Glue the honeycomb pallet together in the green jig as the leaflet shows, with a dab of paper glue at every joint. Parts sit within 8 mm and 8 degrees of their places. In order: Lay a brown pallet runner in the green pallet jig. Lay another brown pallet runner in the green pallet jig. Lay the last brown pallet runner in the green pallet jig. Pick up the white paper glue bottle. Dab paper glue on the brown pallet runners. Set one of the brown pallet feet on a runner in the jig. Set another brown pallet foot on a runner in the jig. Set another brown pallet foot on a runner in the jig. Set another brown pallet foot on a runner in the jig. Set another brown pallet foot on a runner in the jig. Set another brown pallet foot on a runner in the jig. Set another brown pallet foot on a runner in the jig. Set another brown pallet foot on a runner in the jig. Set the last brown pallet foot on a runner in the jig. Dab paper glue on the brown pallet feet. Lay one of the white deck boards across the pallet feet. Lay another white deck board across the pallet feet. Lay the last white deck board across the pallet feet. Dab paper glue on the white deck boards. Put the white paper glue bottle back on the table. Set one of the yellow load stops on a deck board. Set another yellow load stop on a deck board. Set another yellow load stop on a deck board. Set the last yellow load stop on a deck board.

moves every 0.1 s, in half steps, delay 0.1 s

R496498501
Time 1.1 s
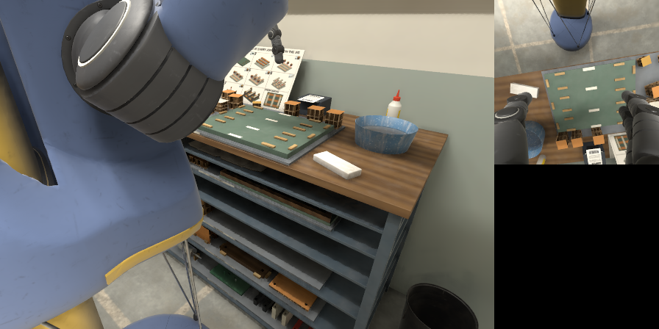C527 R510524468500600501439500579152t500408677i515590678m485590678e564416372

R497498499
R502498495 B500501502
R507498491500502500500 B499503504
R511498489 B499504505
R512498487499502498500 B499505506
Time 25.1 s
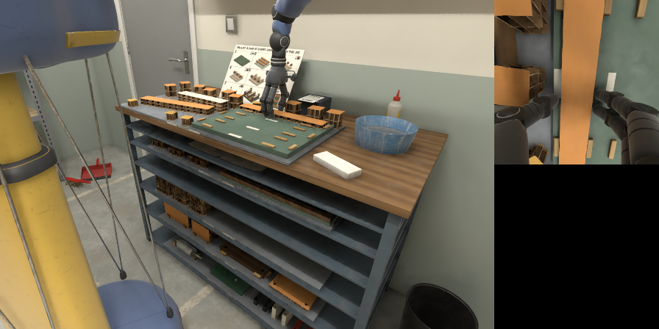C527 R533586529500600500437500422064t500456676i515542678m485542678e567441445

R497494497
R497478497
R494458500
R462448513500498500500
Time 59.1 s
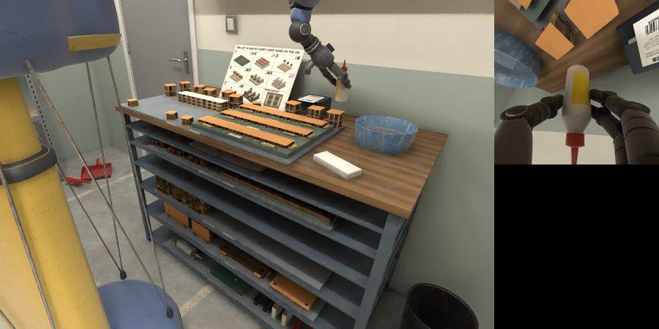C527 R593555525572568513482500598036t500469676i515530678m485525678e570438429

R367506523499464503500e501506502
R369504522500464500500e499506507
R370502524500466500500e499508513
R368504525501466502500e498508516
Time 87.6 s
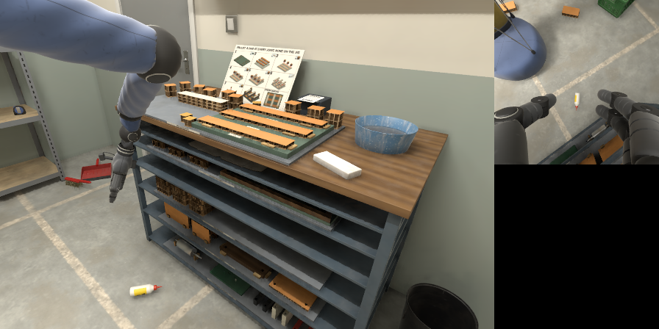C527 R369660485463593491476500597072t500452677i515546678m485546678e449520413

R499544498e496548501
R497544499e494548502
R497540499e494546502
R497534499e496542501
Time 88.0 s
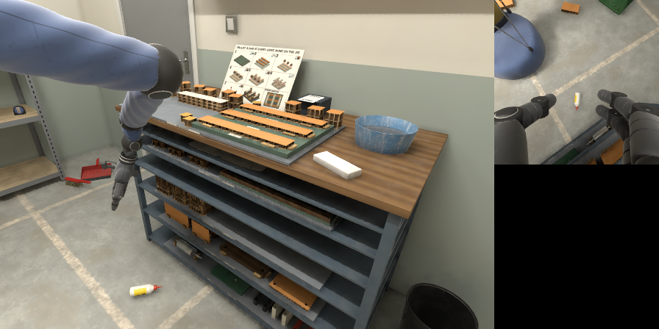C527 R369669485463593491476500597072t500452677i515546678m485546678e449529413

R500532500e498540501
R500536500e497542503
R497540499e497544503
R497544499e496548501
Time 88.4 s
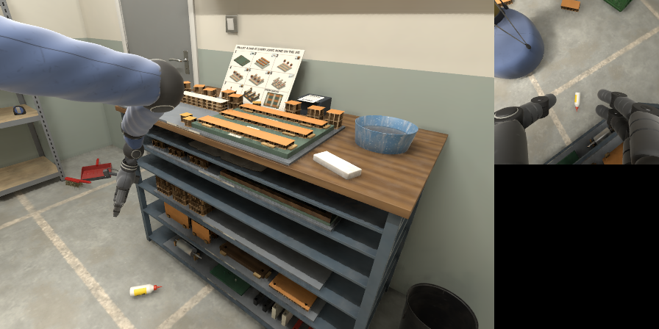C527 R369677485463593491476500597072t500452677i515546678m485546678e449537413

R497544499e496550501
R500542500e496550501
R498542501e496548501
R499542498e496548501
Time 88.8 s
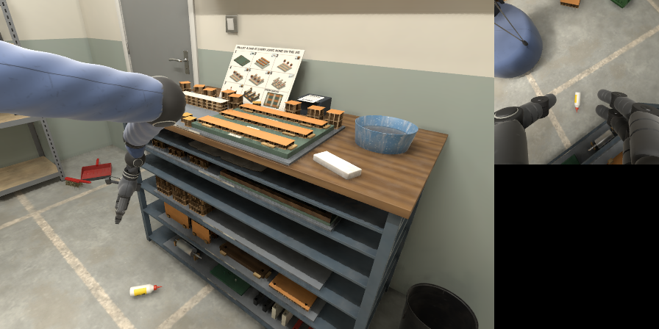C527 R369686485463593491476500597072t500452677i515546678m485546678e449546413

R497540499e496546501
R499540498e496546501
R497540499e496544501
R498538501e496544501
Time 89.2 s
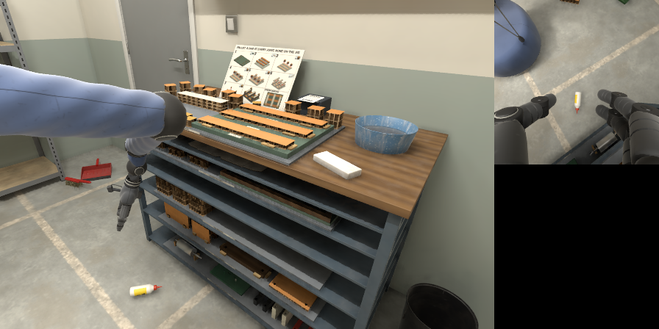C527 R369696485463593491476500597072t500452677i515546678m485546678e449555413

R498534501e499542503
R499528498e501538502
R499520498e501528502
R500512500e498520501
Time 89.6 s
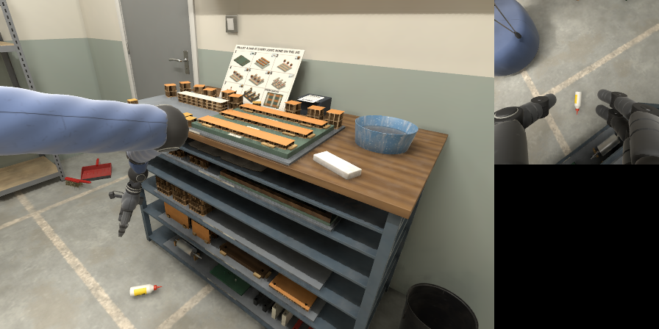C527 R369703485463593491476500597072t500452677i515546678m485546678e449563413

hold
R497500499
hold
hold
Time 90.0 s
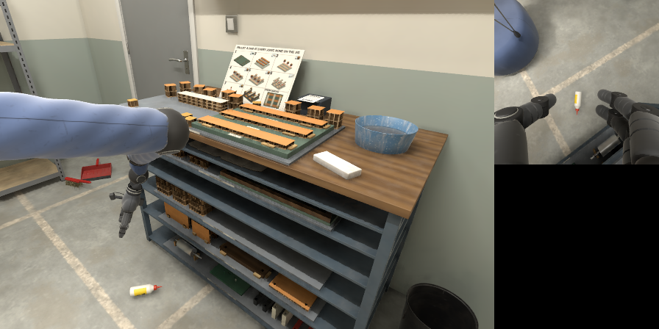C527 R369704485463593491476500597072t500452677i515546678m485546678e450565413

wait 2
R497504499e494510502
R498512501e494518502
R500520500e496526501
R500526500e498532501
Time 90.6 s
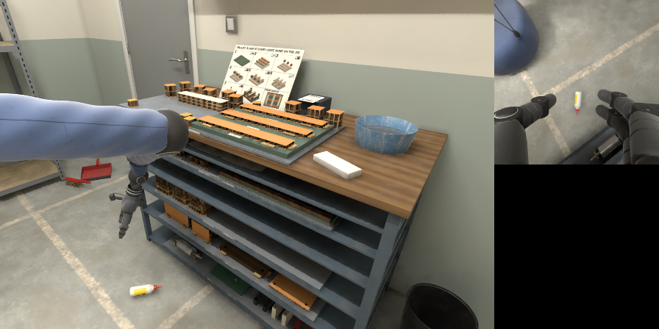C527 R369705485463593491476500597072t500452677i515546678m485546678e449567413

R499532498e498538501
R497540499e494544502
R499546498e493548503
R498544501e493548503
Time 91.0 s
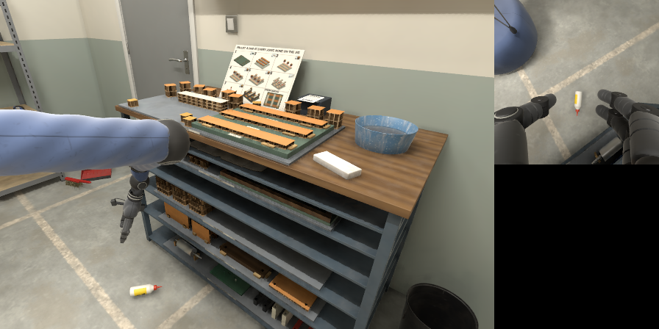C527 R369712485463593491476500597072t500452677i515546678m485546678e449574413

R500542500e496546501
R500542500e496546501
R499538498e498544501
R497536499e496544501
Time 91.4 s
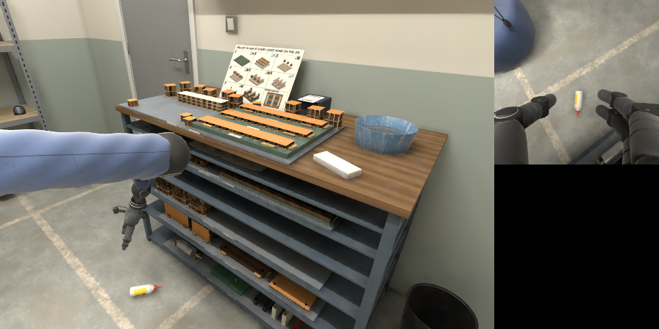C527 R369722485463593491476500597072t500452677i515546678m485546678e449583413

R498534501e496542501
R500536500e496542501
R500536500e496542501
R499536498e496542501
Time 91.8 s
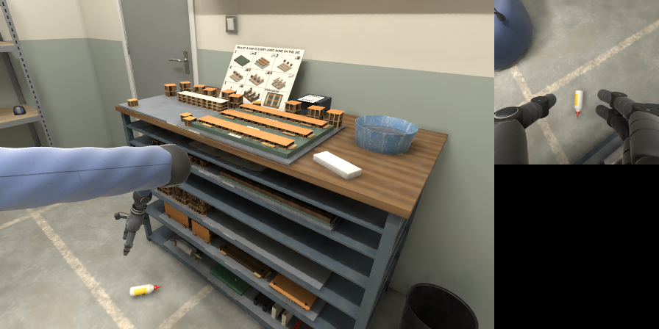C527 R369730485463593491476500597072t500452677i515546678m485546678e449591413

R497536499e496542501
R498536501e496542501
R500538500e496544501
R500534500e498540501
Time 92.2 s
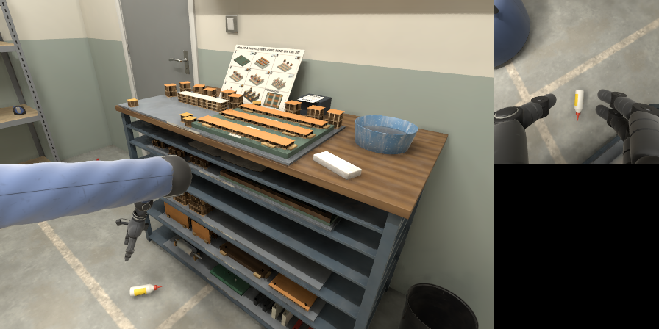C527 R369738485463593491476500597072t500452677i515546678m485546678e449599413

R499534498e498540501
R498536501e496542501
R499540498e496544501
R499540498e496544501
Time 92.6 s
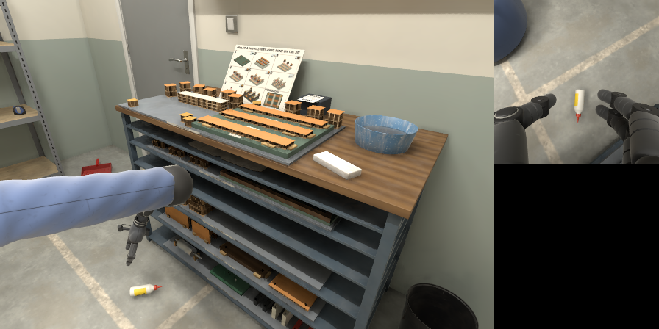C527 R369746485463593491476500597072t500452677i515546678m485546678e449607413

R500534500e498542501
R498534501e498542501
R498540501e496546501
R500540500e496546501
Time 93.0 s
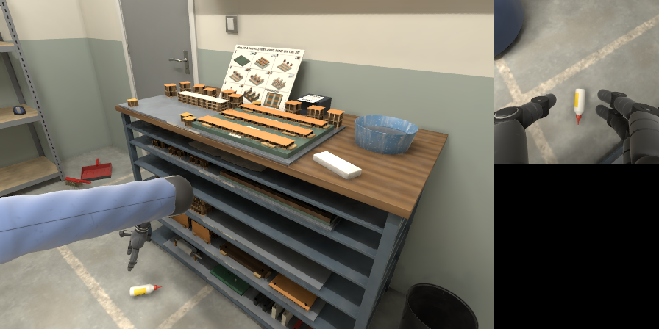C527 R369754485463593491476500597072t500452677i515546678m485546678e449615413

R500538500e498544501
R499542498e496548501
R499542498e496548501
R500540500e496546501
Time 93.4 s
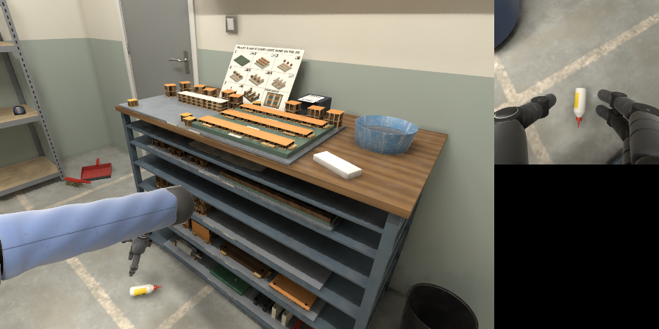C527 R369763485463593491476500597072t500452677i515546678m485546678e449624413

R500538500e496544501
R497536499e496542501
R498534501e498542501
R500538500e496546501
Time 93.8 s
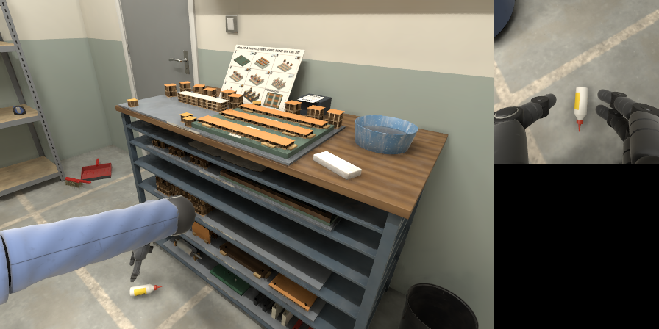C527 R369772485463593491476500597072t500452677i515546678m485546678e449633413

R500540500e496544501
R500538500e496542501
R500536500e498544501
R499538498e498544501
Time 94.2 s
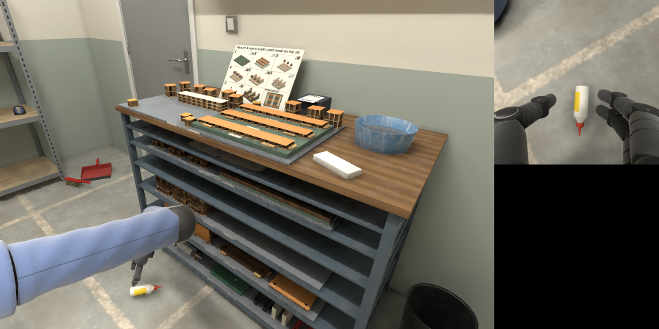C527 R369780485463593491476500597072t500452677i515546678m485546678e448641413

R499536498e498542501
R500530500e498538501
R500522500e501532502
R498514501e499526503
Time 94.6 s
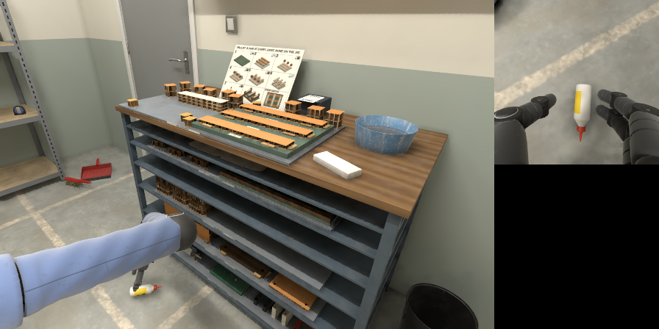C527 R369788485463593491476500597072t500452677i515546678m485546678e449649413

hold
R500500500
hold
hold
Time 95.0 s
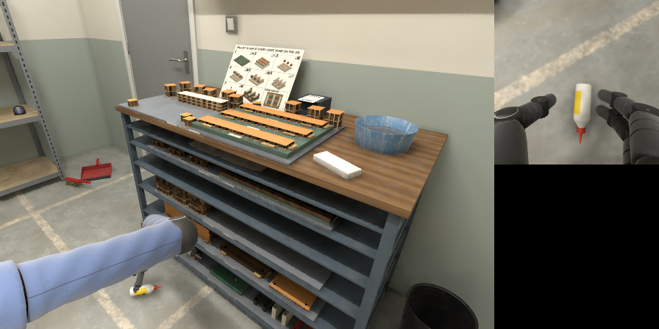C527 R369790485463593491476500597072t500452677i515546678m485546678e449652413

hold
R501500502
R506516510
R512536519499502498500
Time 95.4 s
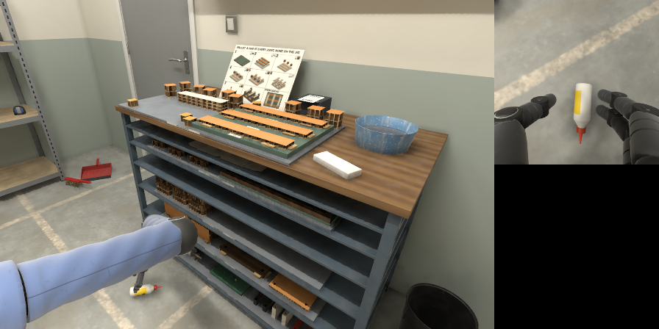C527 R369790485463593491476500597072t500452677i515546678m485546678e449652413

R516556524
R517564526
R513568516502502499500e461542509
R507564508
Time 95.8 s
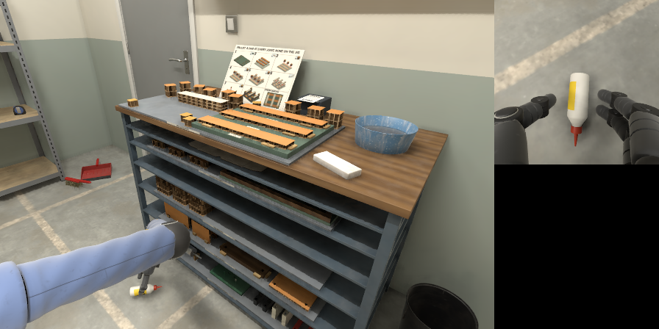C527 R372803490463593491477501597072t500452677i515546678m485546678e442658415

R503546501
R500532500
R500514500
hold
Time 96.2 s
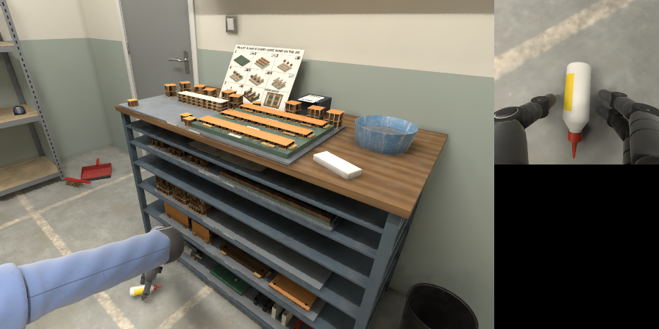C527 R373812491463593491478500598072t500452677i515546678m485546678e437665416

hold
Rt500504500i500496500m500496500
Rt500505500i500495500m500495500
Rt500505500i500495500m500495500
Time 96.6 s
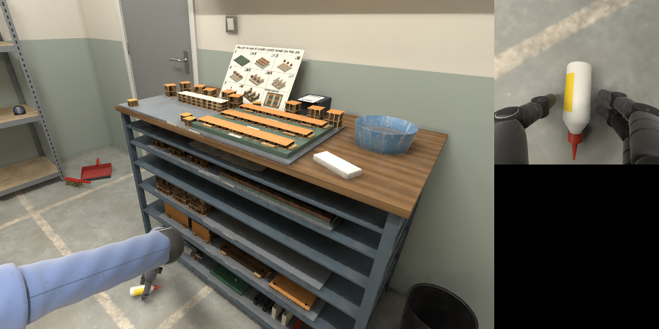C527 R373812491464593492478500598069t500454677i515545678m485545678e437665416

Rt500505500i500495500m500495500
Rt500505500i500495500m500495500
Rt500505500i500495500m500495500
Rt500505500i500495500m500495500
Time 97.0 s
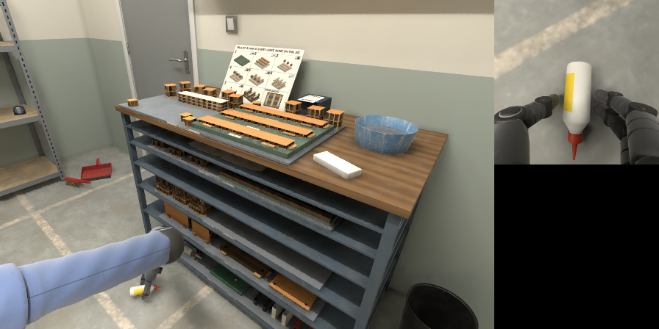C527 R373812491464593492478500598057t500460677i515539678m485539678e437665416

Rt500505500i500495500m500495500
Rt500505500i500495500m500495500
Rt500505500i500495500m500495500
Rt500505500i500495500m500495500
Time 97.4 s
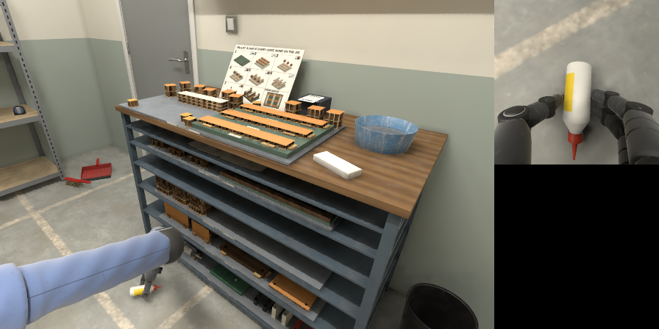C527 R373812491464593492478500598045t500466677i515533678m485533678e437665416

Rt500501500i500499500m500495500
Rt500501500m500499500
Rt500508498i500495499m500495499
Rt500515495i500490497m500491497
Rt500519494i500486496m500487496
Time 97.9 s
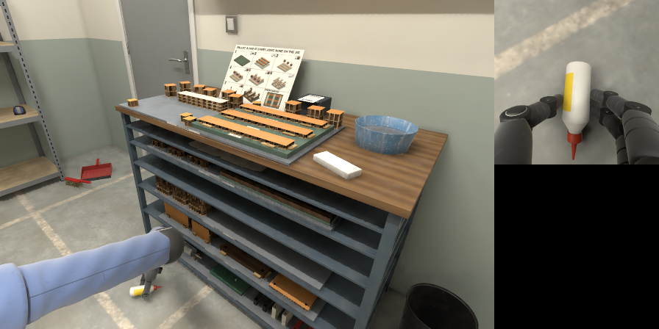C527 R373812491464593492478500598041t500468677i515532678m485531678e437665416

Rt500517495
Ri500486496m500486496
hold
R500498500
R502498499
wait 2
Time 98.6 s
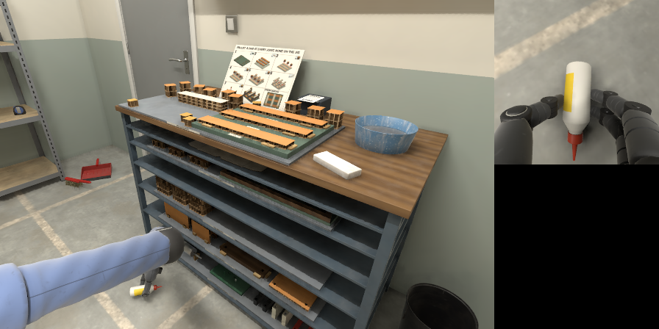C527 R373812491464593492478500598039t500469676i515531678m485530678e437665416

hold
R500484500
R497466499
R495446498
R491434493e528462500
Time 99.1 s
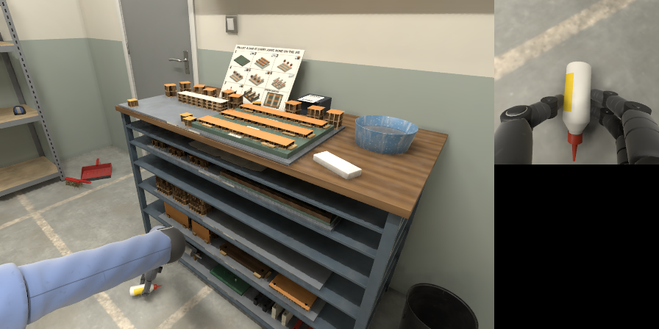C527 R373810491464593492478500598039t500469676i515531678m485530678e439664415

R487422490
R480416482
R478414478
R478418478e528458495
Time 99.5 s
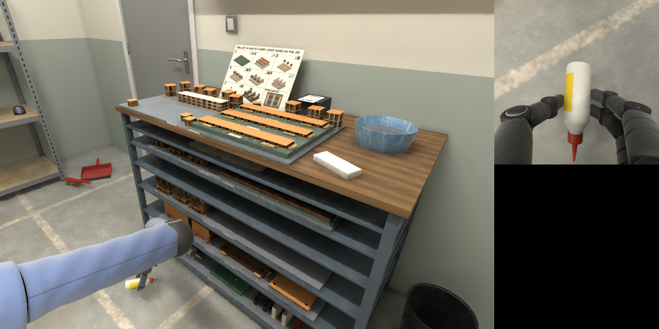C527 R370795488464593492478499598039t500469676i515531678m485530678e446655414

R483434485
R487452490
R493476494
hold
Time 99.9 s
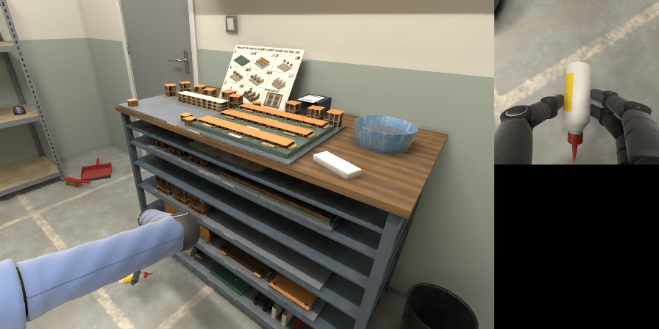C527 R367782485464593492478499598039t500469676i515531678m485530678e452647412

hold
hold
hold
R498492501
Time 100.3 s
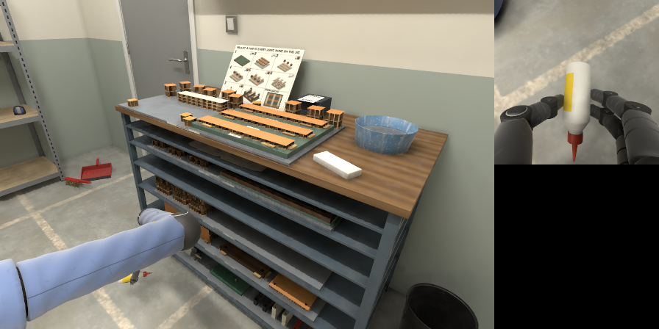C527 R367781485464593492478500598039t500469676i515531678m485530678e452647412

R498486501e497492503
R500478500e497482503
R500470500e496474501
R500464500e496470501
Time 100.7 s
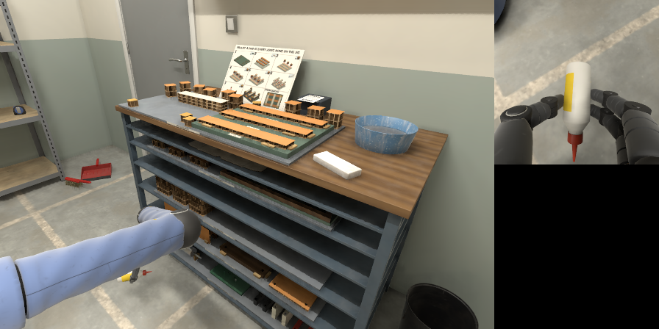C527 R366778485464593492478500598039t500469676i515531678m485530678e452645413

R500458500e496464501
R500452500e498458501
R500444500e500454500
R499440498e500452500
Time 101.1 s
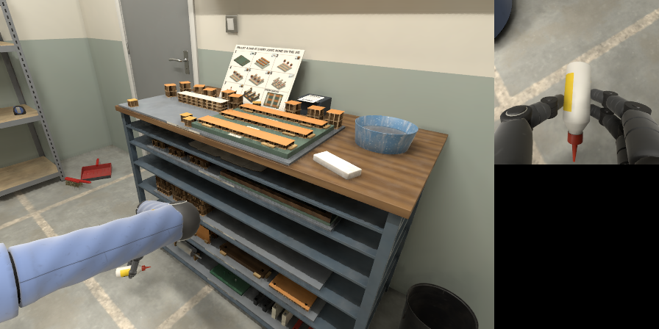C527 R366769485464593492478500598039t500469676i515531678m485530678e452637413

R500444500e498454501
R500448500e496456501
R500450500e496456501
R499450498e496456501
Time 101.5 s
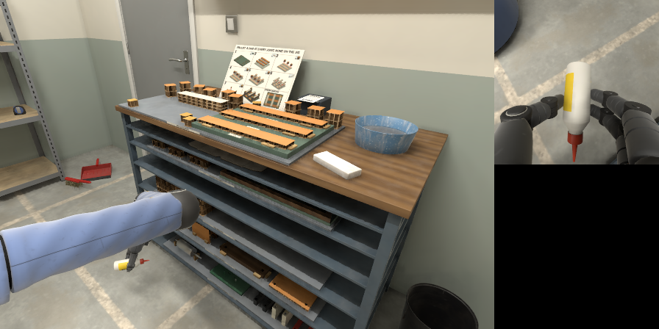C527 R366758485464593492478500598039t500469676i515531678m485530678e452626413

R500450500e496456501
R500450500e496458501
R500450500e496456501
R499450498e496456501
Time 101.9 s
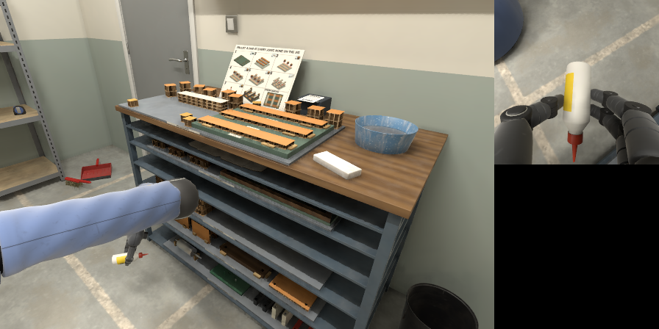C527 R366748485464593492478500598039t500469676i515531678m485530678e452616412

R499450498e496456501
R498448501e496454501
R500448500e496454501
R500448500e498456501
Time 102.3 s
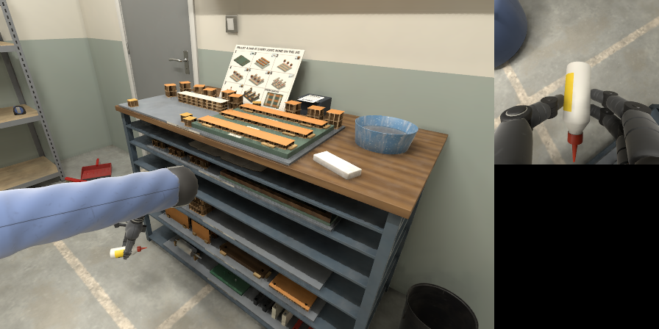C527 R366738485464593492478500598039t500469676i515531678m485530678e452606412

R500448500e498456501
R498448501e496456501
R497450499e496456501
R499448498e496454501
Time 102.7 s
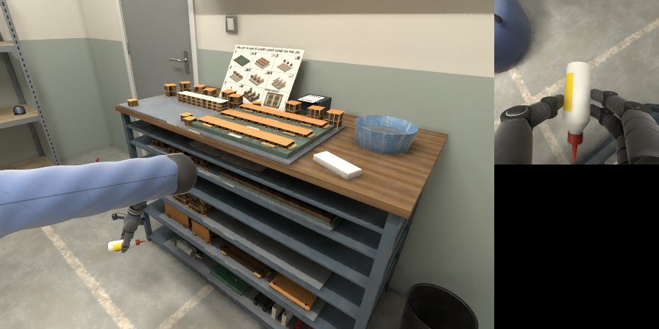C527 R366728485464593492478500598039t500469676i515531678m485530678e452596412

R500450500e496456501
R500448500e496456501
R499450498e496456501
R499450498e496456501
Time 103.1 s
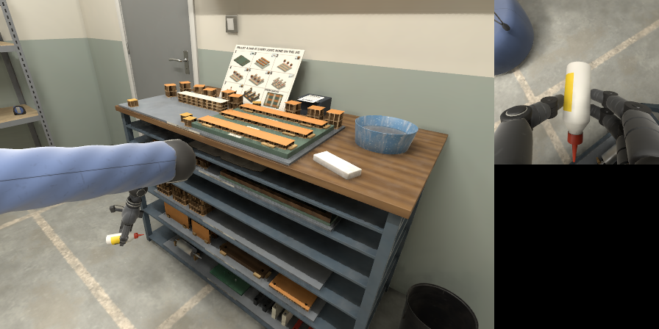C527 R366718485464593492478500598039t500469676i515531678m485530678e452586412

R500452500e496456501
R498448501e497456503
R498450501e496458501
R497450499e496458501
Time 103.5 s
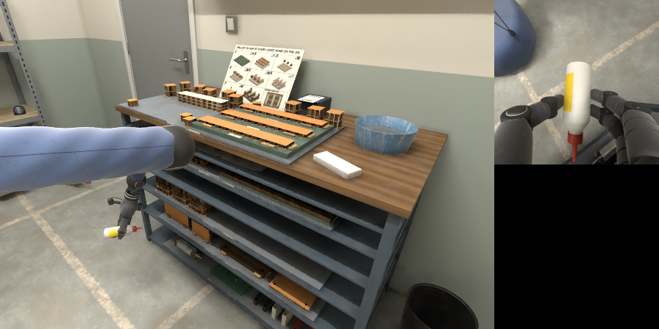C527 R366708485464593492478500598039t500469676i515531678m485530678e452576412

R499450498e496456501
R499452498e496456501
R500458500e494460502
R498466501e493466503
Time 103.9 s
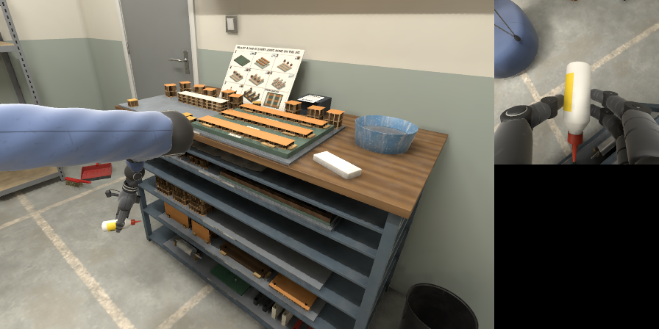C527 R366700485464593492478500598039t500469676i515531678m485530678e452567412

R498474501e494476502
R497482499
R499488498
hold
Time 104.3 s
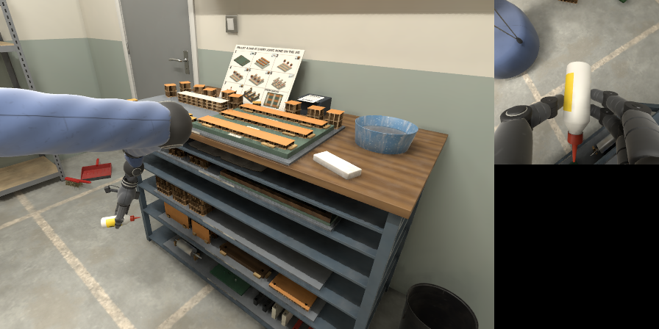C527 R366695485464593492478500598039t500469676i515531678m485530678e452561413

hold
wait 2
R497492499e494498502
R497488499e496492501
R498480501e495486504
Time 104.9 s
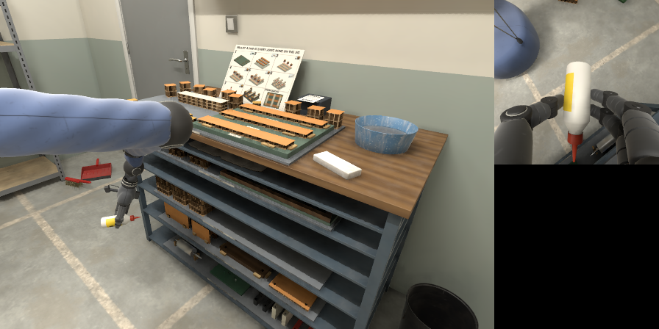C527 R367694485464593492478500598039t500469676i515531678m485530678e452561412

R499474498e496480501
R500464500e496470501
R499458498e496464501
R497452499e497460503
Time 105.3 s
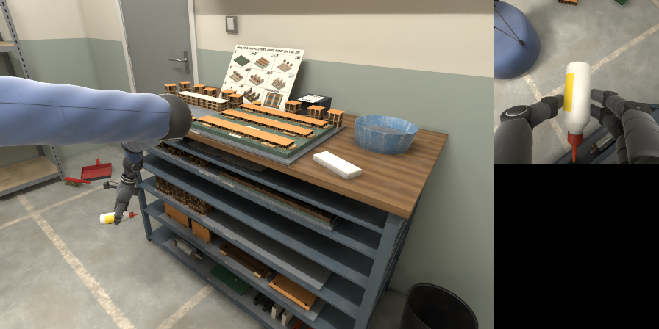C527 R367690485464593492478500598039t500469676i515531678m485530678e452556412

R498444501e499454503
R498440501e501452502
R500442500e501454502
R499454498e496460501
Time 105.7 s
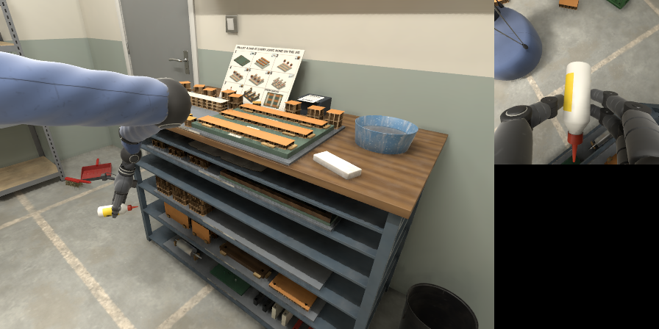C527 R366679485464593492478500598039t500469676i515531678m485530678e452546412

R499456498e496460501
R498452501e496458501
R498450501e496458501
R499448498e496456501
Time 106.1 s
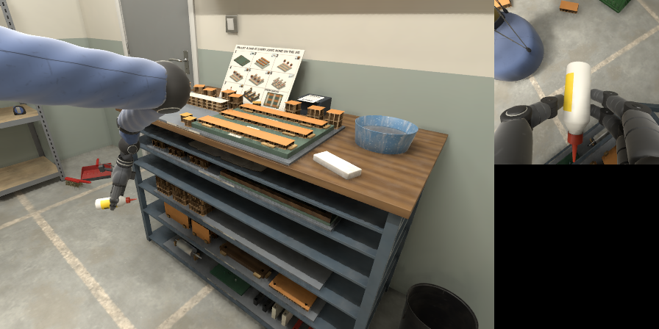C527 R367670485464593492478500598039t500469676i515531678m485530678e452536412

R499448498e498454501
R499448498e497454503
R497452499e495456504
R498452501e496458501
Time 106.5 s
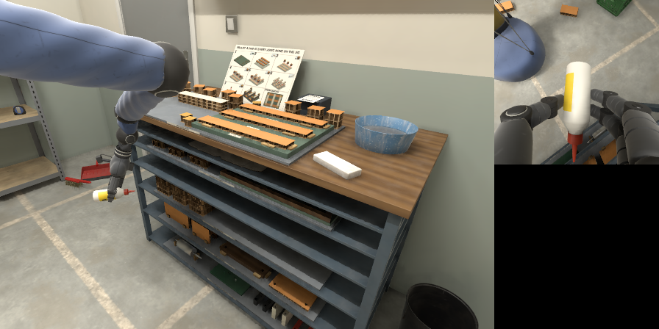C527 R367660485464593492478500598039t500469676i515531678m485530678e453526412

R498450501e496458501
R499446498e498454501
R499446498e497454503
R497452499e497456503
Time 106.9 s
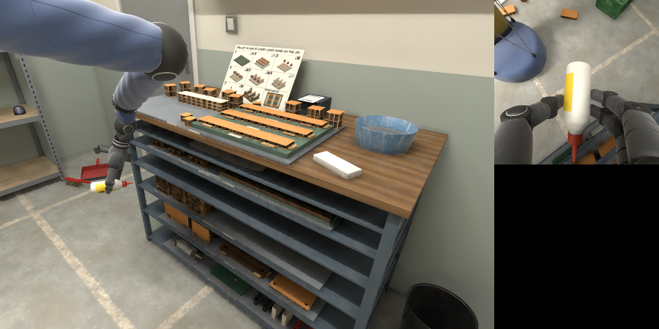C527 R367650485464593492478500598039t500469676i515531678m485530678e453517412

R497456499e495462504
R497458499e494464502
R498452501e496458501
R497452499e496456501
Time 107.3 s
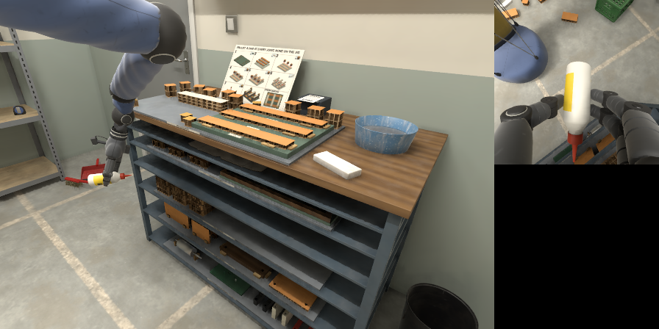C527 R367641485464593492478500598039t500469676i515531678m485530678e453508412

R499448498e498456501
R500448500e496456501
R498448501e497454503
R497454499e495460504
